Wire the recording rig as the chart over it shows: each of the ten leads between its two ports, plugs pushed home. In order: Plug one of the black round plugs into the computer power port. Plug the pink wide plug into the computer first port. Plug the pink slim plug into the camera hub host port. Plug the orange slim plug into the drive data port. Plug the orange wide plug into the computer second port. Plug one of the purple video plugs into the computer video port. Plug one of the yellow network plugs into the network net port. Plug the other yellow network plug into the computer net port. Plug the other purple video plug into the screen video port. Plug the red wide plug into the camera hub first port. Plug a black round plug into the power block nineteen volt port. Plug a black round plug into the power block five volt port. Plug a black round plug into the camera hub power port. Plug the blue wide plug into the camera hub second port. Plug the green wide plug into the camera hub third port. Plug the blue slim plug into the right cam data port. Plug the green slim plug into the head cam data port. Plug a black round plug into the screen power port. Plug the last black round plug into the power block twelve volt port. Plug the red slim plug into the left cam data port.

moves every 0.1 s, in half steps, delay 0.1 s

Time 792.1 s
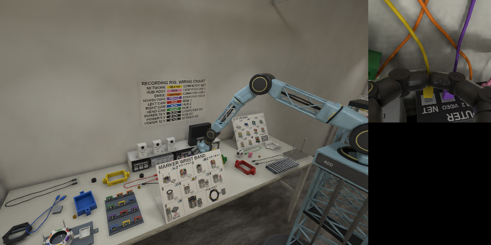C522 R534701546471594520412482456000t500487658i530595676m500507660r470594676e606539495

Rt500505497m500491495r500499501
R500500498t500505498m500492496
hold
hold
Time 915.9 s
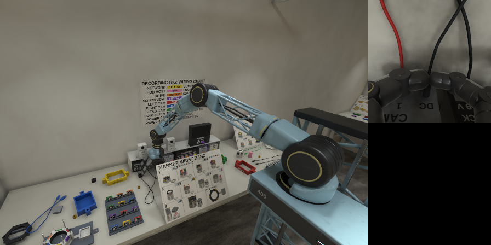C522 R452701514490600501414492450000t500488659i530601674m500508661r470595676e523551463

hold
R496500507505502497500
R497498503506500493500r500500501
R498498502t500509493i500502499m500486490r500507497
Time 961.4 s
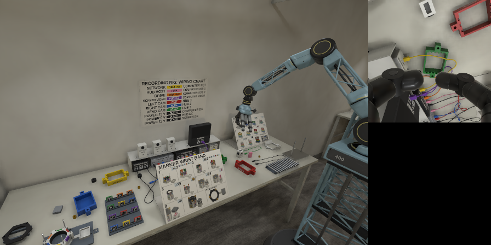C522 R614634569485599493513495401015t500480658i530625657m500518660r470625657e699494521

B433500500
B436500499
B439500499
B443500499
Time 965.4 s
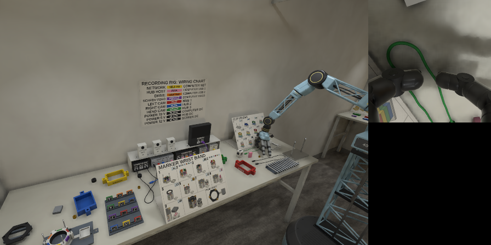C522 R678704601485599492513494401015t500480658i530625657m500518660r470625657e743540573

hold
hold
R500500500t500501500m500499500
Rt500505500m500495500
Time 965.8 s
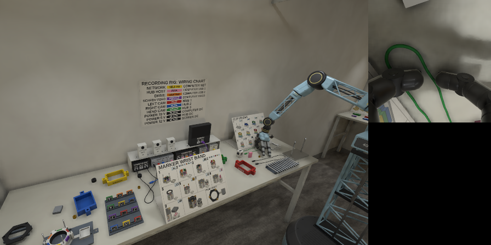C522 R678706601485599492513494401014t500480657i530625657m500518660r470625657e743541573

hold
Rm500495500
Rt500504500m500495500
Rm500495500
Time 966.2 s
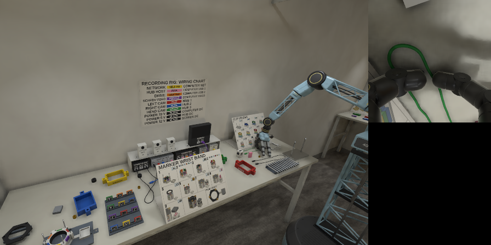C522 R678706601485599492513494401007t500484658i530625657m500514660r470625657e743541573

Rt500504500m500495500
R500498498t500504500m500495500
Rt500504500m500495500
Rt500505500m500495500
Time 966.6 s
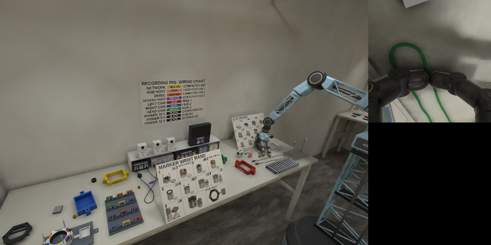C522 R678706601485599492513494401000t500487658i530625657m500508660r470625657e743541573

R500498500m500495499
R500488500t500501499m500497498
R500476500t500504497i500497503m500493496r500496504
R500460500t500505496i500493506m500490494r500493506
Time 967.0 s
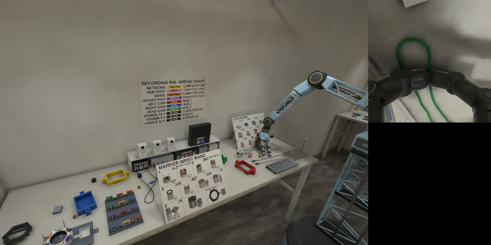C522 R678705601485599492513494401000t500489659i530625657m500507662r470625657e743540573

R500450498t500506496i500493506r500493506
R499434496i500492506r500492506
R495422493i500492506r500492506
R493412492498500500500i500492506r500492506
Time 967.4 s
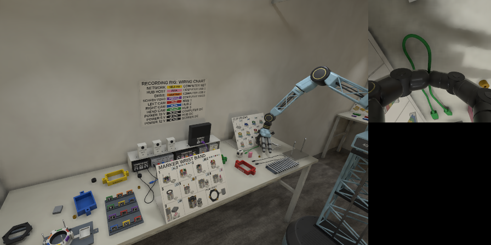C522 R678694600485599493513495401000t500489659i530617663m500507662r470617663e745531571

R493406494496500499500i500492505r500492505
R493404496i500492505r500492505
R491404496496500499500i500494504r500492505e514440472
R491406496i500493504r500492504
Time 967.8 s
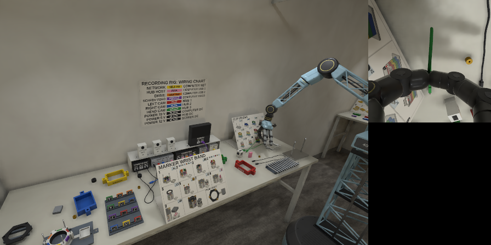C522 R676674599485599492513494401000t500489659i530607670m500507662r470607670e749517566

R489406494496502499500i500496502r500495503
R490408492496504499500r500496502
R488410487496506499500i500498501r500496501
R485414485498508500500i500497501r500498501
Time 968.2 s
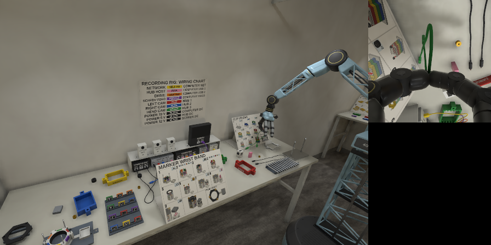C522 R674654598485598490511492401000t500489659i530601674m500507662r470600675e753504559

R485418485498508500500r500497501
R487418485498508500500i500497501
R489418483498510500500i500496501
R487418483498510500500i500497501
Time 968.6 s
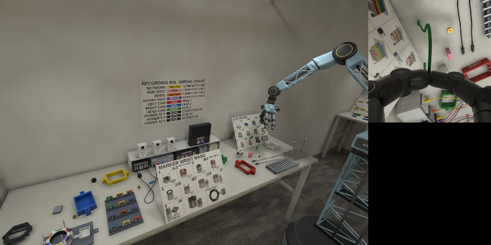C522 R671636595485598490505491401000t500489659i530597675m500507662r470595676e755493551

R485418485498510500500e490454449
R484416486498508500500e489454447
R485422485498508500500
R492452490
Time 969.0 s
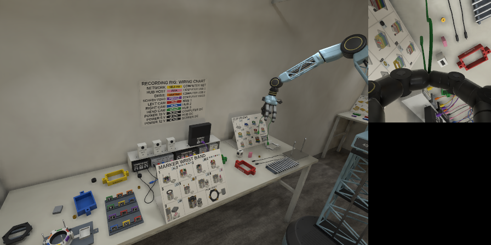C522 R668618591484598491497490401000t500489659i530595676m500507662r470595676e754483540

R498484500
hold
hold
hold
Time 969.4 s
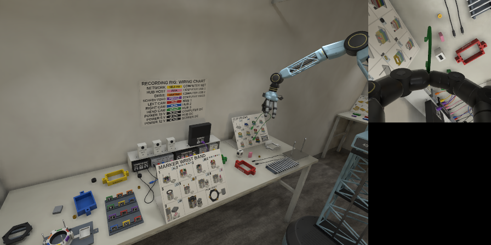C522 R667612590484598490495489401000t500489659i530595676m500507662r470595676e755480537

hold
hold
hold
R500498498
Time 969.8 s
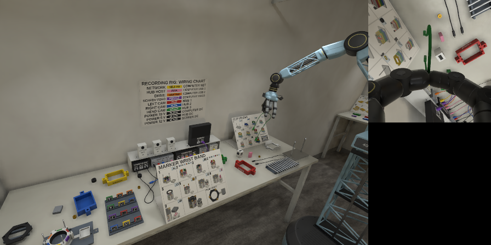C522 R667612590484598490495489401000t500489659i530595676m500507662r470595676e755480537

hold
hold
R455500470500490500500
R411498440500478500500
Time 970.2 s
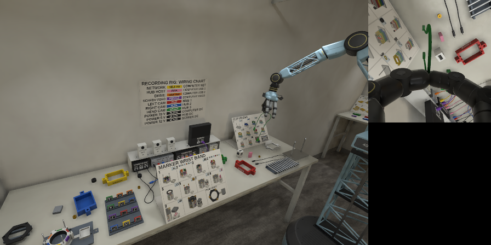C522 R667612590484598490495489401000t500489659i530595676m500507662r470595676e755480537

R387502425500472500500
R391504428500472500500
R399502429500472500500
R397500427500472500500
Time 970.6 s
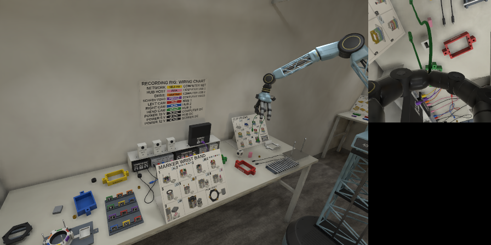C522 R646612576486598487513489402000t500489659i530595676m500507662r470595676e743485537

R397500427500474500500
R398500431500474502500
R400498432498474502500
R402498432500474500500
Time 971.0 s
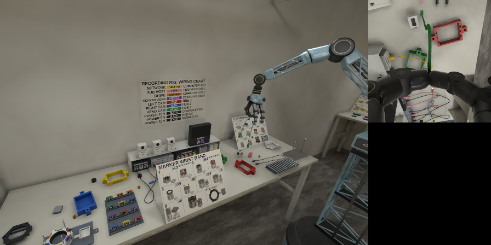C522 R624612561489598484533489406000t500489659i530595676m500507662r470595676e728491535

R406498435500474500500
R409500436500476502500
R416500441500478502500
R422500443500480502500
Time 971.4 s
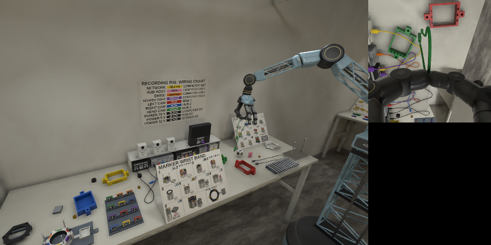C522 R604612547493598482551488415000t500489659i530595676m500507662r470595676e713501532

R428500444500482502500
R433500449500484500500
R438500456500484500500
R441506459500484502500
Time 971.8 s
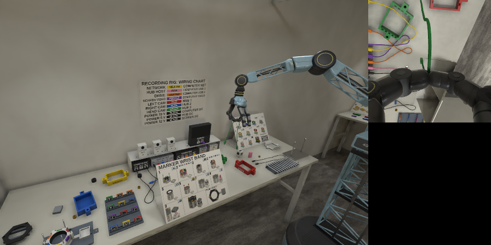C522 R588612535496598481562487423000t500489659i530595676m500507662r470595676e700511527

R452514467500488502500
R464524476502492500500
R479540485502494500500
R488552491
